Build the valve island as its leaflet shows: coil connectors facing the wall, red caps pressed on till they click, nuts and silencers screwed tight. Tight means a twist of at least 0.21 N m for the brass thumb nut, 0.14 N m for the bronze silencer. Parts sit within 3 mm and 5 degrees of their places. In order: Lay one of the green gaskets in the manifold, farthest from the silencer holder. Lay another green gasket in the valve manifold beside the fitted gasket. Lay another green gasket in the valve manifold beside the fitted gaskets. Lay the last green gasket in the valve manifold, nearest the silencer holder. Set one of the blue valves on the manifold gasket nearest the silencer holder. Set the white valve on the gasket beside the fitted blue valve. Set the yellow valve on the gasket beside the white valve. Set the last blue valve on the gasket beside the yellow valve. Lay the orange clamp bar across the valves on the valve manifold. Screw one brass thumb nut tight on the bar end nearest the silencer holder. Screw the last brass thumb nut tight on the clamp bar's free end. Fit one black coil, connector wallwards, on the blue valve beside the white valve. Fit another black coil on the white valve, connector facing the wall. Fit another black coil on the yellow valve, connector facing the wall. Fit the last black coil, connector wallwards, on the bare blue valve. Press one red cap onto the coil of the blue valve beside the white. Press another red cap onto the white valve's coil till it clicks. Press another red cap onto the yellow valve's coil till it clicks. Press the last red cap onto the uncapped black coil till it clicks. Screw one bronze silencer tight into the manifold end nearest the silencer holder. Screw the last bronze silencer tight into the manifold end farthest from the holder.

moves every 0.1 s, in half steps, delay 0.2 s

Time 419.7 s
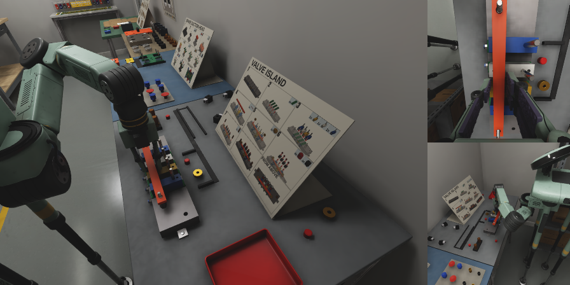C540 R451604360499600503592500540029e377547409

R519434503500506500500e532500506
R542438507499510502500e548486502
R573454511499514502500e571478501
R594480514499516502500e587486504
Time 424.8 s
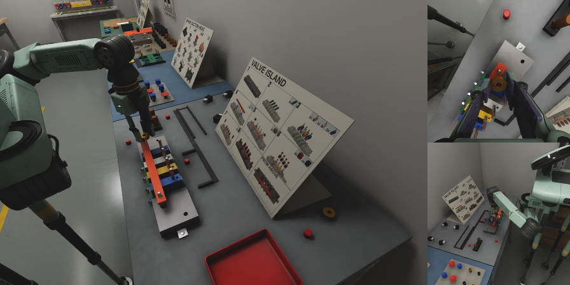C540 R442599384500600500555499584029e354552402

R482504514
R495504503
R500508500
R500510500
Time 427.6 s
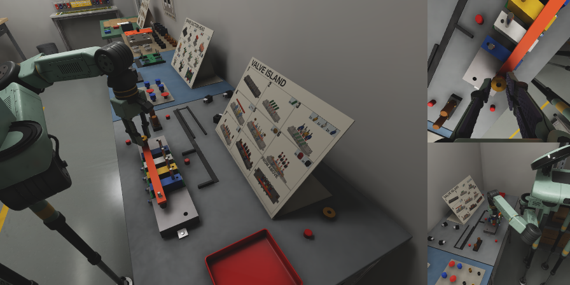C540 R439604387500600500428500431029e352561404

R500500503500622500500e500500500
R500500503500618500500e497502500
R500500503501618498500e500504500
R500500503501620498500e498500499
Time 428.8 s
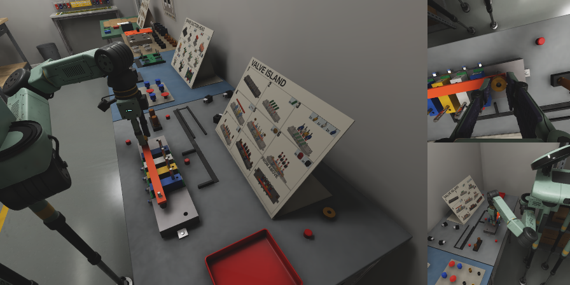C540 R439604387500600499482501598029e354567407

R500500503500462500506
R500500503500422500500
R500500500502396501500e480436469
R498500499500386500500
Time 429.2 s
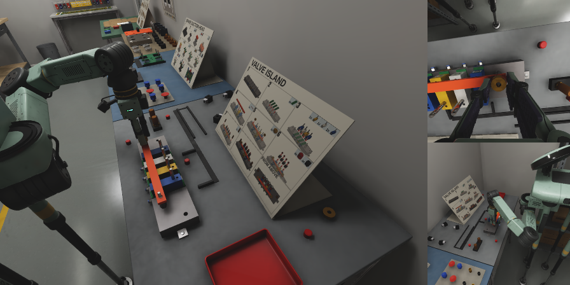C540 R439604387500600499456501590035e353563405

R500498500500382500500
R500500500500380500500e488456474
R500500500501380498500e495482488
R500500500500380497500e496504499
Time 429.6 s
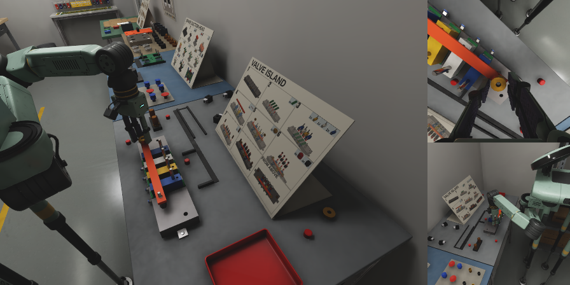C540 R439604387500600500403500525035e350550398

R500498500498380499500e500506503
R500500500500382500500e501494498
R500500500500382500500e503494497
R500500500500382500500e502502501
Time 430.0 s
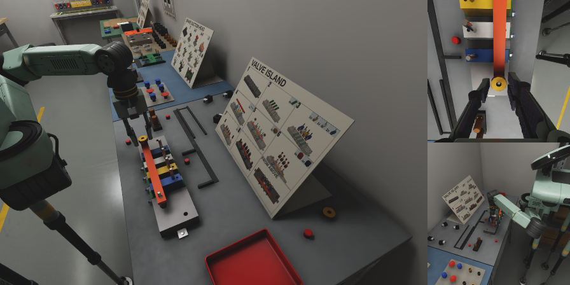C540 R439604387500600501427501432035e349550398

R500500500500380500500e503508505
R500500500500382500500e500498500
R500500500500380500500e500494497
R500500500500380500500e500500500
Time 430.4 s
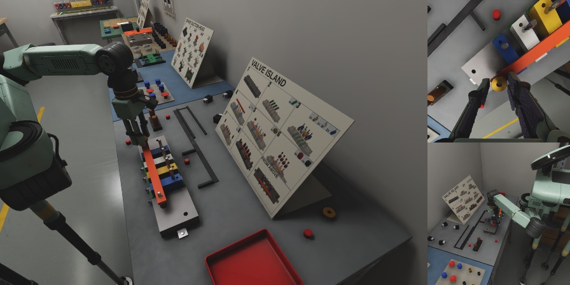C540 R439604387500600500496500400035e350550398

R500500500500380500500e502506504
R500500500500380500500e502510507
R500500500500382500500e502500501
R500500500500380500500e498496499
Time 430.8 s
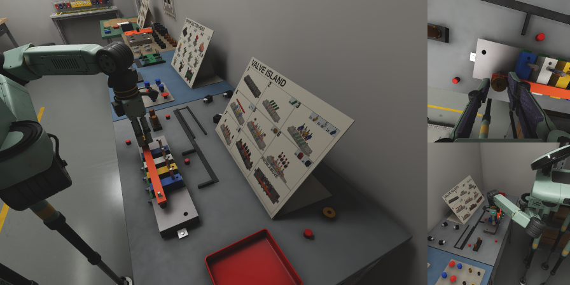C540 R439604387500600500582500442035e350551398

R500500500500380500500e498494496
R500500500500382500500e498500499
R500500500500382500500e500506503
R500500500500384500500e500508506
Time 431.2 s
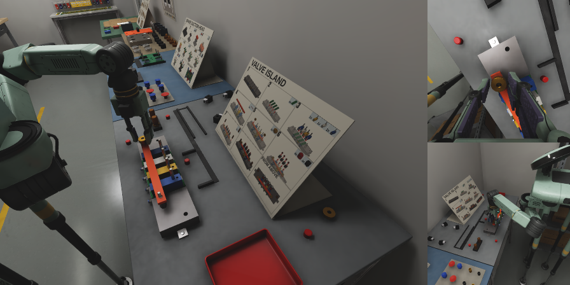C540 R439604387500600500599500517035e350550398

R500500500500396500500e500500500
R500500500500420500493e500496497
R500500500500454500500
R500500500500484500500
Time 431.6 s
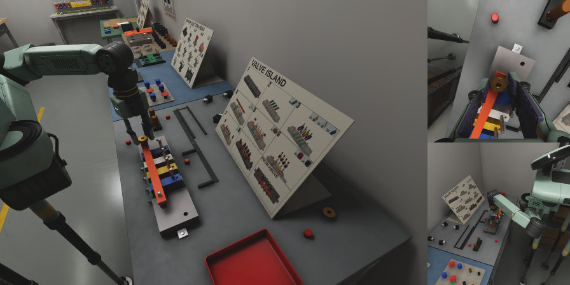C540 R439604387500600500561500579033e350550398

hold
hold
hold
R502500501500538500500e505528518
R502500501500576500500
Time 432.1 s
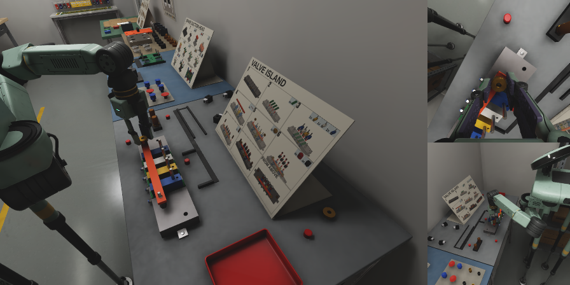C540 R439604387500600500555501584029e350550398

R502500501500600500500
R502502501500612500500e511540523
R500502500500622500500e503510505
R500502500500620500500e502502501
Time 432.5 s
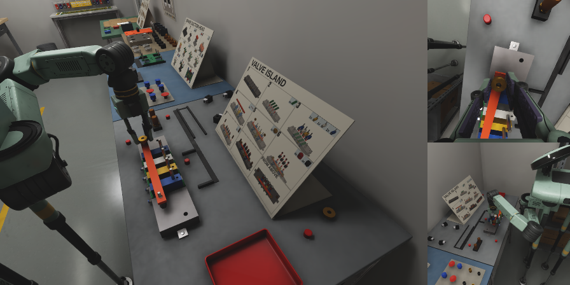C540 R439604387499600500591501541029e352560404

R500502500500618500500e499504502
R500502500500618500500e500500500
R500500500500622500500e496498499
R499500502500620500500e499506502
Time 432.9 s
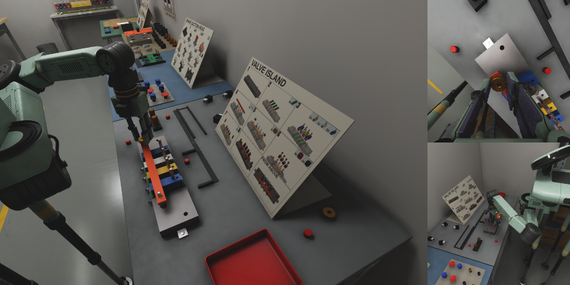C540 R439604387499600500589500454029e352560404

R499500502500620500500e499506502
R499500502500620500500e498498499
R499500502500620500500e497496497
R499500502500622500500e495496496
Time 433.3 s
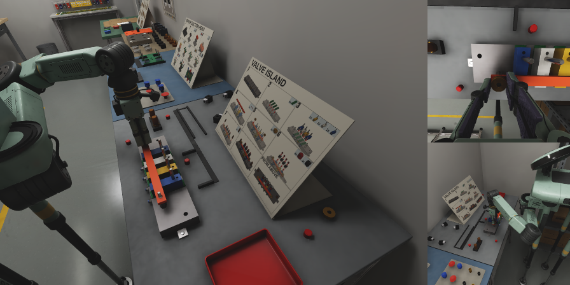C540 R439604387500600500521500402029e352560404

R499500502500622500500e499506502
R499500502500620500500e500506503
R499500502500620500500e500500500
R500502503501620498500e498496496
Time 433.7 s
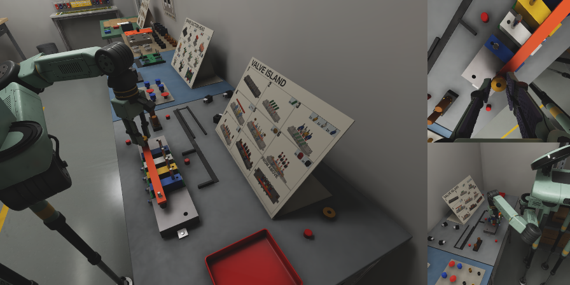C540 R439604387500600500429500430029e352561404

R500500503501618498500e501500498
R500500503503620500500e502502501
R500500503502622501500e500496500
R500500500500620500500e498498499
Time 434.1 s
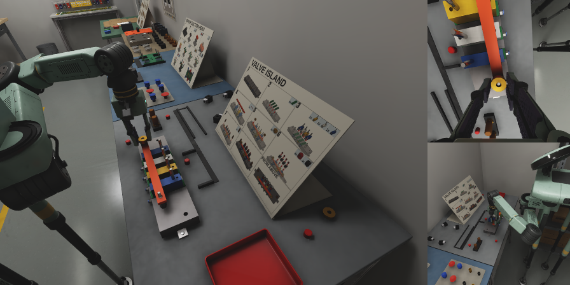C540 R439604387501600500400501500029e352561404

R500500500500622500500e497496497
R498500499500618500500e502504501
R497500500500602500500
R499500502500582500500e513538519
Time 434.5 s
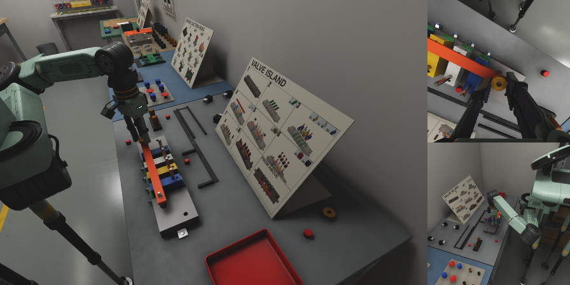C540 R439604387501600499445501584029e352561404

R499502502502546501500
R499502502502516501500
hold
hold
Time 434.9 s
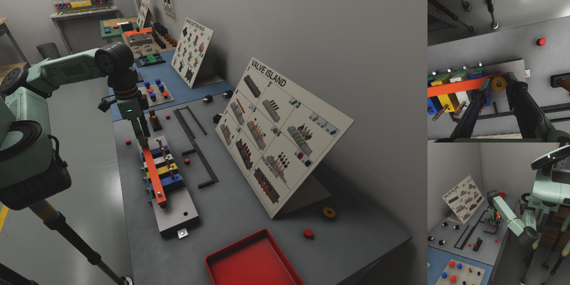C540 R439604387500600499482501598029e354566407

R500500500500500500500
hold
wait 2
R499500502500460500506
R500500503500422500500e481452476
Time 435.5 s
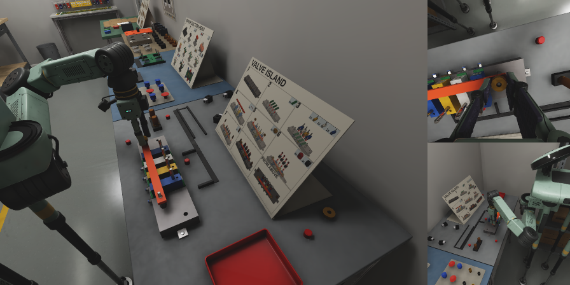C540 R439604387500600499479501598029e354566407

R502500501500400500500
R500498500500386500500
R500500500500380500500
R500500500500382500500e491462476
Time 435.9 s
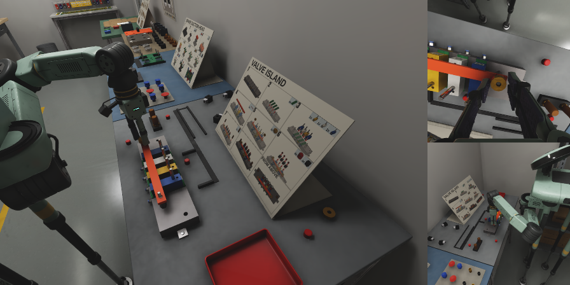C540 R439604387500600500417500556035e350555401

R500500500500380500500e497488492
R500500500500380500500e497506503
R500500500500382500500e500510506
R500500500500380500500e497500500
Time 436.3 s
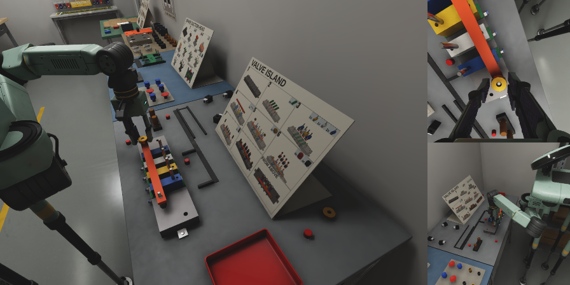C540 R439604387500600500402500481035e350550398

R500500500500380500500e498494496
R500500500500382500500e500498500
R500500500500380500500e502506504
R500500500500382500500e502502501
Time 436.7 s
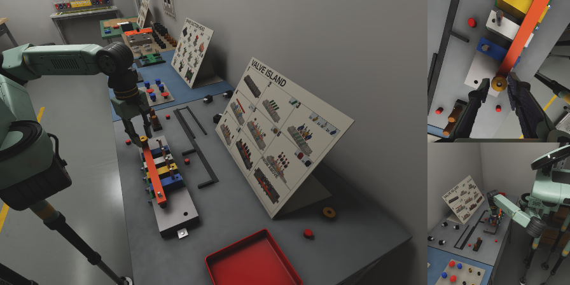C540 R439604387500600500453500412035e350550398

R500500500500380500500e500500500
R500500500500378500500e502502501
R500500500500380500500e500498500
R500500500500382500500e500498500
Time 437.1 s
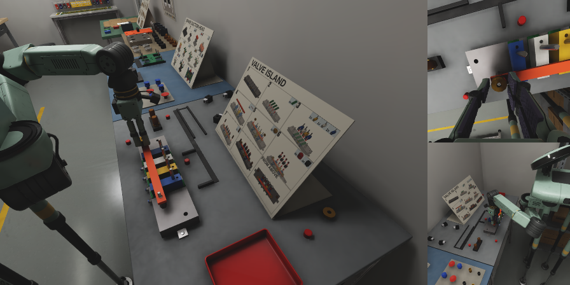C540 R439604387500600500539500408035e350550398

R500500500500380500500e500504503
R500500500500380500500e502508504
R500500500500380500500e500496497
R500500500500380500500e500494497
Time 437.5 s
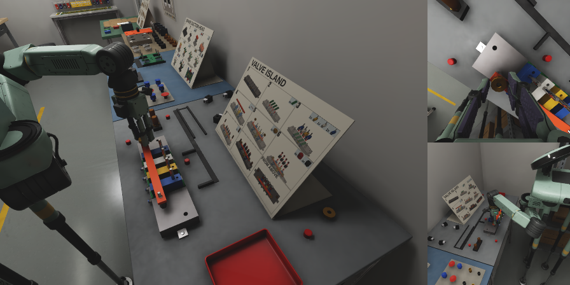C540 R439604387500600500596500472035e350551398

R498500499500378500500e500502500
R500500500499384502500e500504503
R500500500499398502500e501496498
R500500500500420500493e498496496
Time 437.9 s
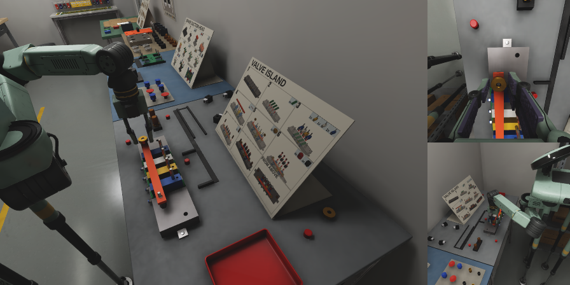C540 R439604387500600500582500557035e350550398

R500500500500452500500
hold
R500500500500498500500
R502500501501500498497
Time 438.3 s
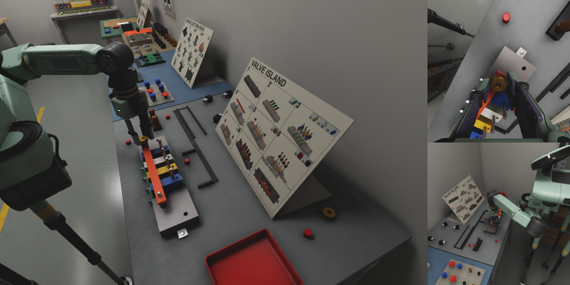C540 R439604387500600499555501584029e350549397

hold
hold
R502500501500538500496
R502500501500578500508e511550533
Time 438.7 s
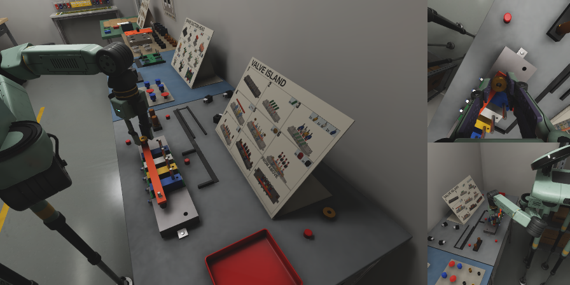C540 R439604387500600499555501584029e349549397

R502500501500602500500
R502500501500614500500e515548529
R502500501500620500500e504520511
R502500501498622499500e502510504
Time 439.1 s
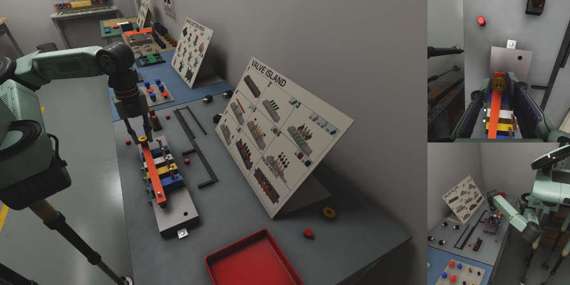C540 R439604387499600500598501520029e352559404

R500500500500622500500e499504502
R500500500501618498500e495496496
R500500500501618498500e497498497
R500500500500620500500e502508504
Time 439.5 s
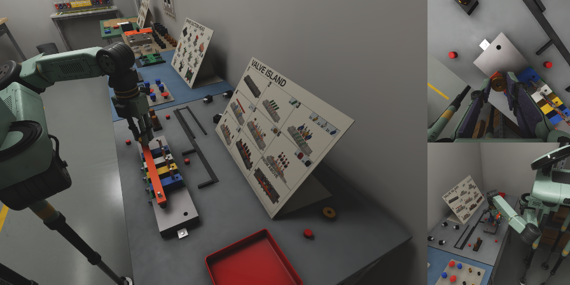C540 R439604387499600500583501445029e352560404

R499500502499618502500e500506503
R499500502499620502500e497494497
R499500502500618500500e497496497
R499500502500620500500e498500499
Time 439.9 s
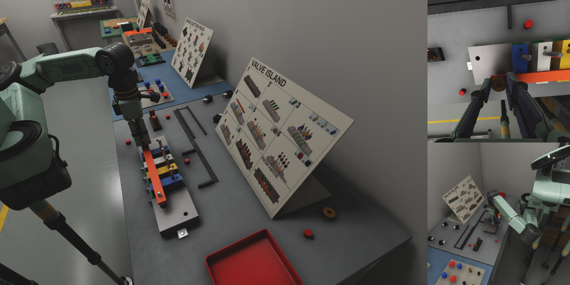C540 R439604387500600500510500400029e352560404

R499500502500622500500e500504500
R499500502500620500500e498500499
R499500502500622500500e500500500
R499500502502620501500e497498500
